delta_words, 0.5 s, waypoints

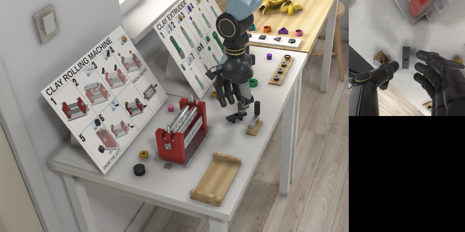R 117 848 1201, 0 100 0, -44 0 90, 35, tips 0 -30 175, 30 28 178, 0 28 178, -30 28 178. Base. Camera 917, -6 59 80, 100 9 0

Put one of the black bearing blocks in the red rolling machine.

R down 29 near 3 tipaway 0 close 1t500500500i500500500m500500500r500500500 B500500500
